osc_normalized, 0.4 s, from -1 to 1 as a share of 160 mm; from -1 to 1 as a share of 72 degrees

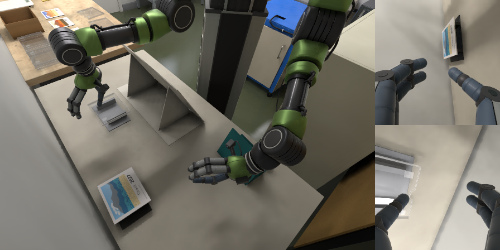R 303 -527 124, 30 -21 -93, 86 -36 36, 88, tips 0 -53 145, 12 52 146, -12 52 147. L 547 -136 143, 14 -95 -29, -4 28 -96, 33, tips 0 25 145, 12 -24 147, -12 -24 147. Base. Camera 778 -173 654, -63 1 -78, -4 100 5

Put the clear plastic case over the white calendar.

[-0.495, -0.013, -0.158, 0.060, 0.080, -0.228, -1.00, 0.000, -0.105, 0.003, 0.000, 0.099, 0.000, 0.000, 0.102, 0.003, -0.089, 0.002, -0.065, 0.022, -0.021, -0.060, 0.48, 0.000, 0.000, 0.000, 0.000, 0.000, 0.000, 0.000, 0.000, 0.000, 0.000, 0.000, 0.000]
